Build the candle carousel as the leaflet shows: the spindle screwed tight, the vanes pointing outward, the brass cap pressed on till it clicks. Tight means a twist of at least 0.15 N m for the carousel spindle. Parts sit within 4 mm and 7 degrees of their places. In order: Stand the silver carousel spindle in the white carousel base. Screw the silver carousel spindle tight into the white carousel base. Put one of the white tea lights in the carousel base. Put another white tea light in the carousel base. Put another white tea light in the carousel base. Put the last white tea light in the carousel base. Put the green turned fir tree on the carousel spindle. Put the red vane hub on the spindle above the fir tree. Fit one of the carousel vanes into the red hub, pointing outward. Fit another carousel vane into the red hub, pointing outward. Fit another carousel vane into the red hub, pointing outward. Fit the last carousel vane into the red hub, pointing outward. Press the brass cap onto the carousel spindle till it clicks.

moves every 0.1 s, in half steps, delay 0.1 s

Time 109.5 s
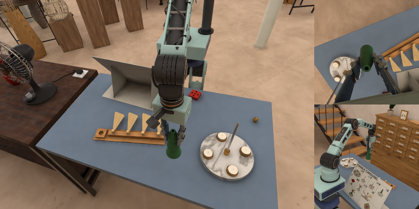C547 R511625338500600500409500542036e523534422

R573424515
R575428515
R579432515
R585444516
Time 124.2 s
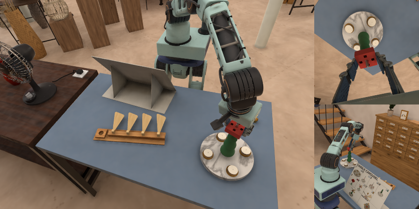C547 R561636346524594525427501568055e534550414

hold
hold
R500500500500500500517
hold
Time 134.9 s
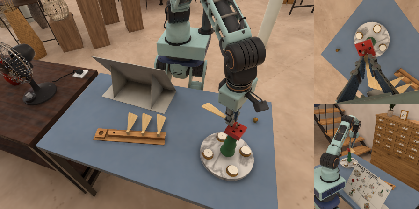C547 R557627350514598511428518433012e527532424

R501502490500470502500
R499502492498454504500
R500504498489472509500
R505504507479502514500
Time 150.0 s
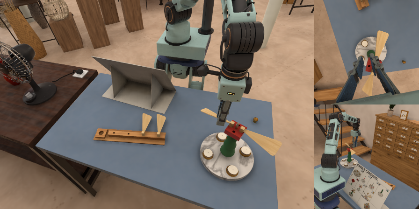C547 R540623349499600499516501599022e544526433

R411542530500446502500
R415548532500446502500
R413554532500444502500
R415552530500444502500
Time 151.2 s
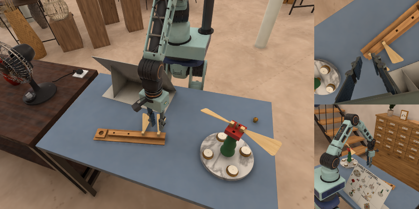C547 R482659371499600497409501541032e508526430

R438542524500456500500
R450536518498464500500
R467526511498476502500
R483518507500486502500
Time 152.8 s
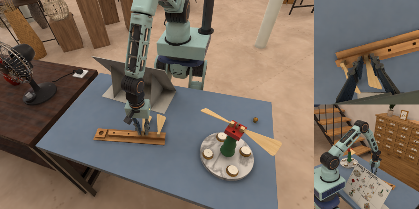C547 R470676376500600496401500513025e495535425

R500500500500500500476
R500500500
hold
hold
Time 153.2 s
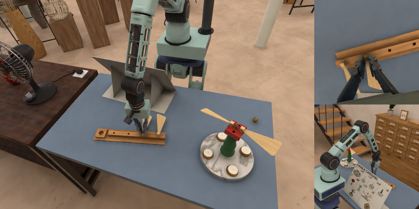C547 R470676376500600496401500513013e495535425

hold
hold
hold
R500492500
R500480500
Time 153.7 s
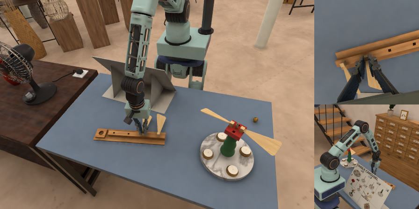C547 R470676376500600496401500513012e495535425

R498464502
R498456502
R500464502
R500476500
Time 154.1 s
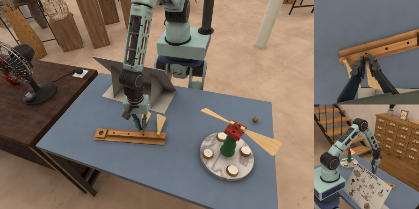C547 R470667376500600496401500513012e496530429

R500488500
hold
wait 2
R510494499
R520486496500504498500
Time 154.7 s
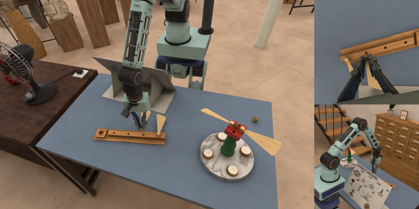C547 R470666376500600496401500513012e497529430

R539470490500508498500
R554456483500510496500
R568444480500514496500
R576436477500518496500
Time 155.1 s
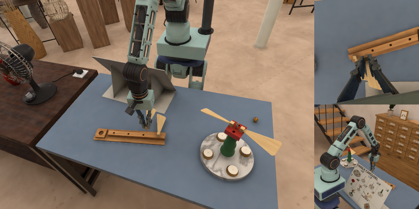C547 R482657373502600496402503521012e504524433

R581432475501518494500
R583430475501516494500
R578428477501516494500
R576426477500518496500
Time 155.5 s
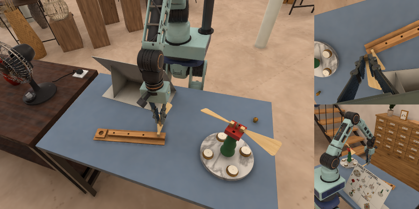C547 R497643368504600496406506532012e514517438

R576428479498518496500
R578432479499516494500
R584436480501516494500
R588444478500516496500
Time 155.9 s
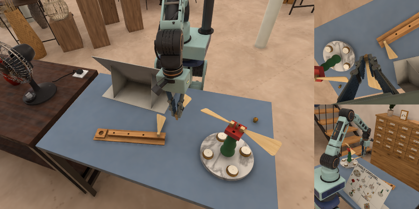C547 R517626363507600494412509546012e521513443

R595456476498514496500
R601464475498514496500
R603476475498514496500e543506496
R605486475498514496500e543510494
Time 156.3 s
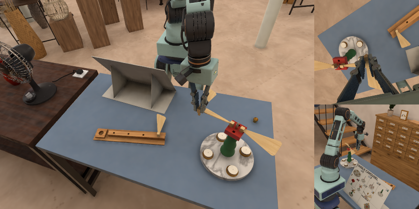C547 R535618359509599493417511554012e530513444

R605496475499518494500e541514490
R597506477497520494500
R582514479497520494500
R564520486497520494500
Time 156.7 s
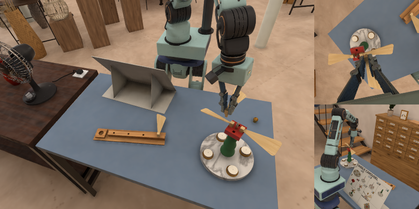C547 R557618354511599490425515565012e538517441

R539522491496518496500
R518518496496512496500
R506510499498506498500
R500502500
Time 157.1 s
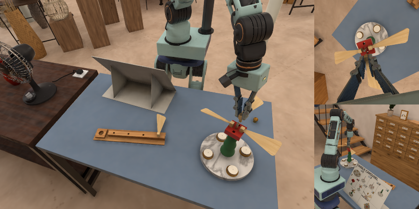C547 R565622352513598487434518573012e541518440

hold
hold
R500510500500498500500
R500518502500496502500
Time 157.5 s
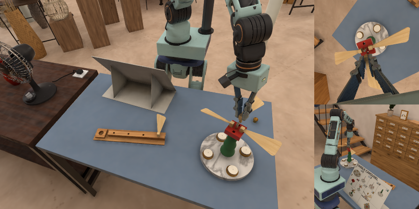C547 R564623352512598487434518573012e541519440

R500522502
R502518500
R502514500
R500510500
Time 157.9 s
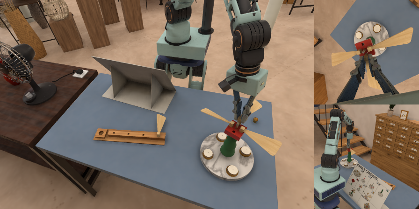C547 R565627352512598487433517572012e542520439

R498506500498498500500
R494504497500492500500
R490504499500470500500
R490506501502454502500
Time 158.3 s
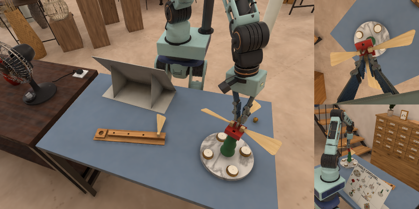C547 R564628352514598488423518561012e540520438

R498502500509472511500
R509504495514500519500
R515508493514520521500
R511508495511528515500
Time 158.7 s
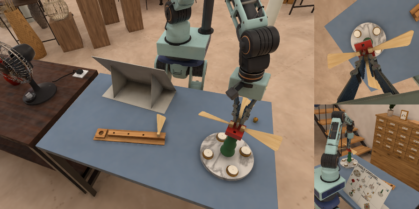C547 R565629351501600498423502563012e545526433

R504504496505520507500
hold
hold
hold
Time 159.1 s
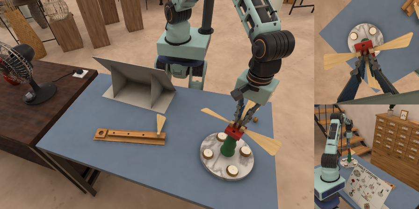C547 R565629351500600500426500568012e547529431

R500504502500500498500
R500506502
R500508500500500498500
R500508500500500498514
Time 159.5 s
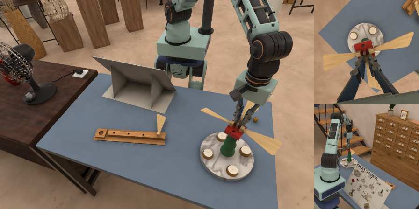C547 R565630351501600500426501568012e547529431

R500506500500500500510
hold
hold
R500498500
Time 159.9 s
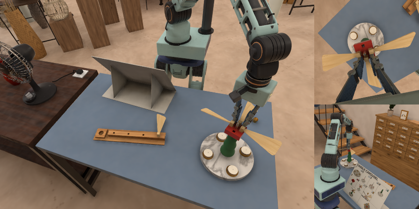C547 R565631351501600500426501568022e547529431

R500488500
R500476500
R500460500500496500500
R494452499500494500500
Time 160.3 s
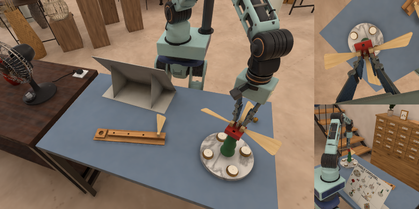C547 R565626351501600500426501567022e546527432

R478458502500486500500
R455472506500478500500
R427488505500478500500
R407502508498480502500
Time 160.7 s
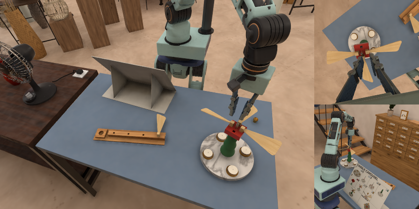C547 R553620352501600499416501555022e541523435

R401516511498482502500
R400528515500484500510
R404540515500484500500
R408550518500484502500
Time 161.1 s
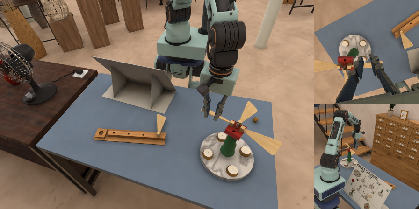C547 R532627355501600498410502544022e531519436

R418560523500484502500
R423566527500486502500
R425572529498486502500
R427572531498484502500
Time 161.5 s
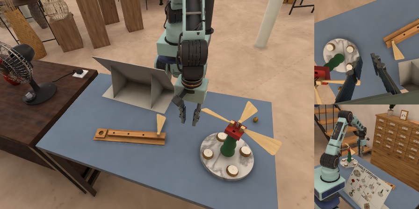C547 R517640360500600498406501534032e524520434

R429570534498484502500
R428566536500484500500
R426566539500484500500
R428564538498484500500
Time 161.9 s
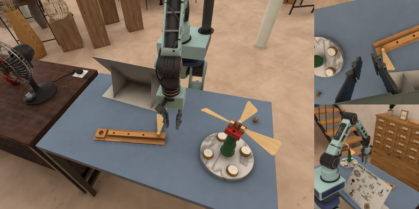C547 R501655368500600497403501522032e514523431

R437558532498486502500
R447552527498488502500
R466540517500492500500
R481524508500494500500
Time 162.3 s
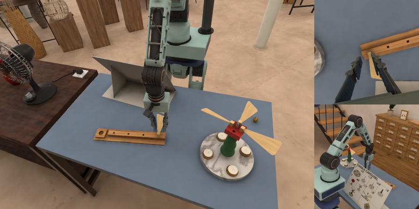C547 R490666374501600496401501514032e506527429

R492512501
hold
hold
hold
R500508500
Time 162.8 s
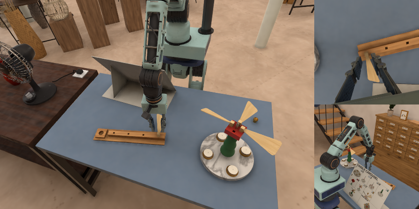C547 R488668374500600496401501512032e505528428

R500518500
R500530498500502500500
R498534498500502500492
R498530498
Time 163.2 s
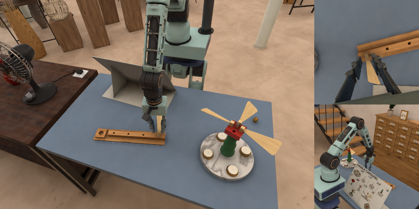C547 R488673374500600496401501513032e504531425

R500522498
R500510498
hold
R500500500
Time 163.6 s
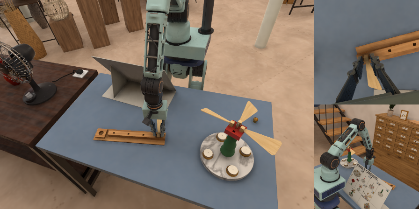C547 R488676373500600496401501513024e503534424

R500500500500500500476
hold
hold
hold
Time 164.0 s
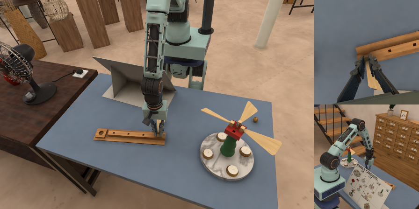C547 R488676373500600496401501513013e503534424

hold
hold
R500496500
R502488500
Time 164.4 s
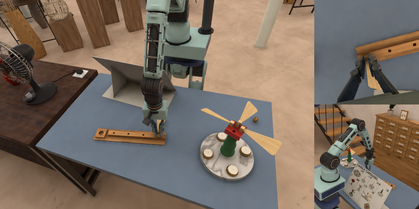C547 R488676373500600496401501513012e503533424

R502474502
R502460504
R500456504
R500468502
